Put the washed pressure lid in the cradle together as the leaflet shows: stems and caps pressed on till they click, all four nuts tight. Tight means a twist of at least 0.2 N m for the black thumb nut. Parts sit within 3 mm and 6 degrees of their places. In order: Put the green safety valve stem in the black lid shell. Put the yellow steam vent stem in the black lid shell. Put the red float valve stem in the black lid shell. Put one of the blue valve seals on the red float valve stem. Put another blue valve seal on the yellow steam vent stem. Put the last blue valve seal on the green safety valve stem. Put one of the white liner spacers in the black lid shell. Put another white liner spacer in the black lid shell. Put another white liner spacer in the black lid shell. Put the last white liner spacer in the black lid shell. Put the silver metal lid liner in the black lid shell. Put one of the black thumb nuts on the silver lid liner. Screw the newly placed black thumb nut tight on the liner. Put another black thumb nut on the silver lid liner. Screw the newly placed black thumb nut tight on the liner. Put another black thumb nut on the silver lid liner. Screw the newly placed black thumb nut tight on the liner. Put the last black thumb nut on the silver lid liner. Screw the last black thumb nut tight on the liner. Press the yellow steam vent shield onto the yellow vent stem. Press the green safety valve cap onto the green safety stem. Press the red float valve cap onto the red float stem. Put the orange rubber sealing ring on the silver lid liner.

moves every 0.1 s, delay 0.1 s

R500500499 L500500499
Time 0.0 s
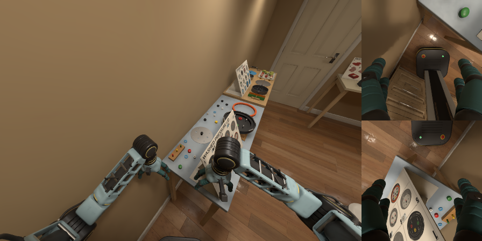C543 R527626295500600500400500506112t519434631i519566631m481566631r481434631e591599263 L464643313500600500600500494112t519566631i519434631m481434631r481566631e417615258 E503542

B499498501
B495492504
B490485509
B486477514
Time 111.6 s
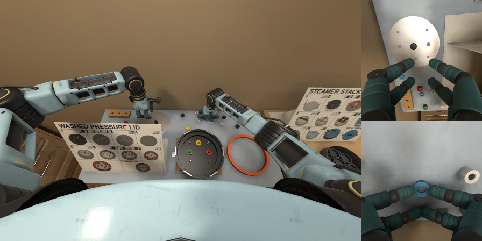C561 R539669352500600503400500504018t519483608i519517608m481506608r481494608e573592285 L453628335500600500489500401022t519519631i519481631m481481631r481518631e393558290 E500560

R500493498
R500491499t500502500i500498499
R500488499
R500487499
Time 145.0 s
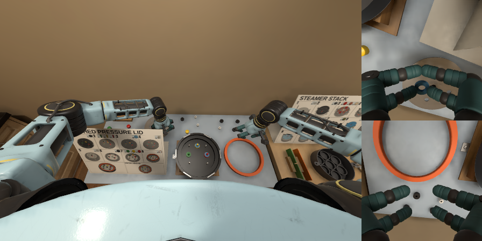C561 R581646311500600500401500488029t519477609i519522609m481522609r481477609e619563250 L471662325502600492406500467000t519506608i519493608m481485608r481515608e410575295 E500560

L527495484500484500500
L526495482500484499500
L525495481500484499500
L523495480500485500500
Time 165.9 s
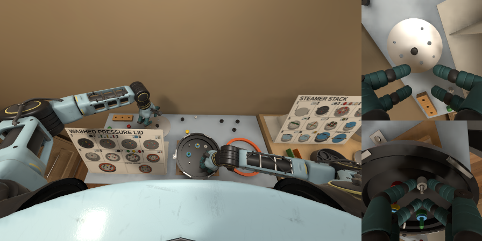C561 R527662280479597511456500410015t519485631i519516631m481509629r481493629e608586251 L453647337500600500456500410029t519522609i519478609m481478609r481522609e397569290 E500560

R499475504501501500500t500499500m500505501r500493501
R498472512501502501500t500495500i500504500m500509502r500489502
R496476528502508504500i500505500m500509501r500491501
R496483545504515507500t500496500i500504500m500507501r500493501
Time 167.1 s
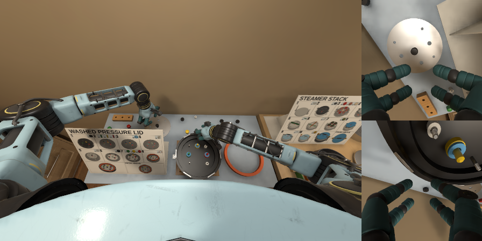C561 R524652322475585547412500452028t519478631i519522631m481522631r481478631e602592256 L453647337500600500456500410029t519522609i519478609m481478609r481522609e397569290 E500560

R495509559517530504500
R495510557516528503500
R495511552513523501500
R494513544510517500500
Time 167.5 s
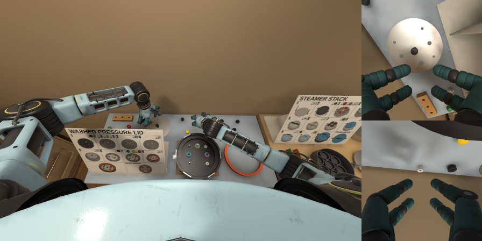C561 R523655344491573568401500487028t519478631i519522631m481522631r481478631e587602259 L453647337500600500456500410029t519522609i519478609m481478609r481522609e397569290 E500560

R495514531506510500500
R496515519
R498510508
hold
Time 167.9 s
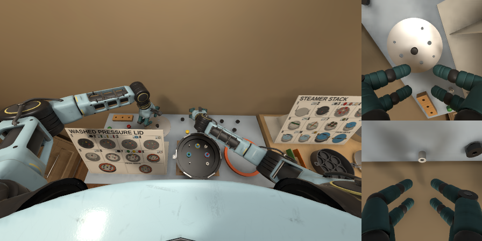C561 R522659357502567574400501502028t519478631i519522631m481522631r481478631e575606264 L453647337500600500456500410029t519522609i519478609m481478609r481522609e397569290 E500560

hold
hold
R500500499
R500501500
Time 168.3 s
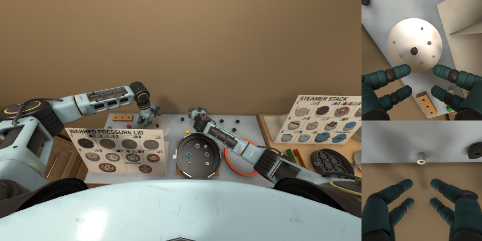C561 R522661358502566575400501503028t519478631i519522631m481522631r481478631e574606265 L453647337500600500456500410029t519522609i519478609m481478609r481522609e397569290 E500560

R500508501501501500500
R500516502
R500523502500502500500
R500526501
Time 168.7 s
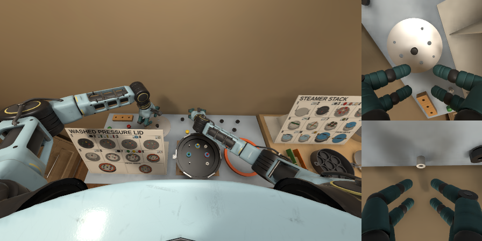C561 R522665359503566575400501504028t519478631i519522631m481522631r481478631e572607265 L453647337500600500456500410029t519522609i519478609m481478609r481522609e397569290 E500560

R500523500
R500517499t500504500i500495500m500496500r500504500
R501510499500499500500
R501504499500498500500t500504500i500495500r500504500
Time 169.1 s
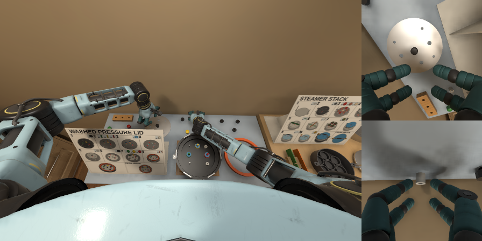C561 R522672360504566575400500505026t519479631i519521631m481521631r481479631e568608265 L453647337500600500456500410029t519522609i519478609m481478609r481522609e397569290 E500560

Rt500504500i500495500m500496500r500504500
Rt500504500i500495500r500504500
Rt500504500i500495500m500496500r500504500
R500499499t500500501i500498500m500496500r500504500
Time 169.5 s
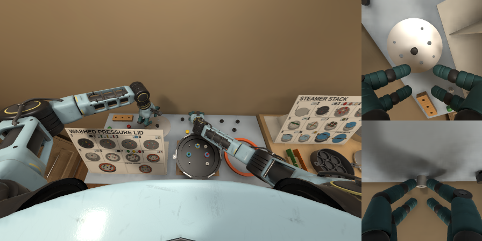C561 R522673360503566575400500503014t519485631i519515631m481516631r481485631e568608265 L453647337500600500456500410029t519522609i519478609m481478609r481522609e397569290 E500560

R500498499t500499500i500500499r500504500
R500496499m500496500r500504500
R501492499
R501489498t500506498i500492498m500495498r500505498
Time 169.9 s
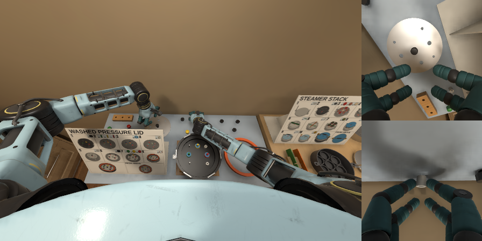C561 R522672360503566575400501503015t519484631i519515631m481512631r481489631e568607265 L453647337500600500456500410029t519522609i519478609m481478609r481522609e397569290 E500560

R501485497t500511496i500484494m500489495r500512494
R501481497t500514494i500480491m500485492r500516491
R501475498500498500500t500513495r500513493
R501469497500495500500i500481491
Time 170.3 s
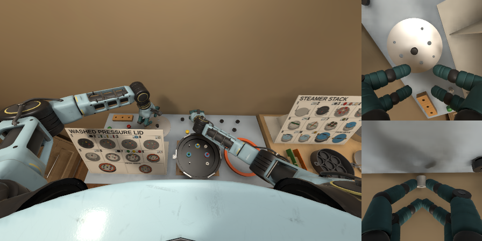C561 R522667359502566575400500503010t519487630i519513631m481506628r481495628e570607265 L453647337500600500456500410029t519522609i519478609m481478609r481522609e397569290 E500560

R499461492501486500500
R497457483501477500500t500511496i500480491
R492463468500467500500
R489473455500460500500e557467496
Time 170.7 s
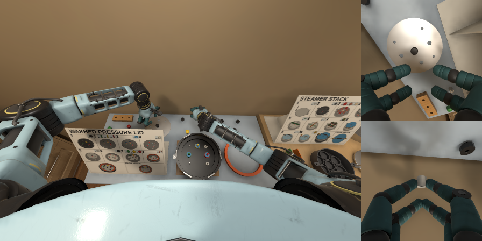C561 R521654355489566574401501484010t519487630i519513631m481506628r481495628e581604264 L453647337500600499456500410029t519522609i519478609m481478609r481522609e397569290 E500560

R486484447500457500500e553462498
R486491444500455500500
R485496443499455501500
R485498442499455501500
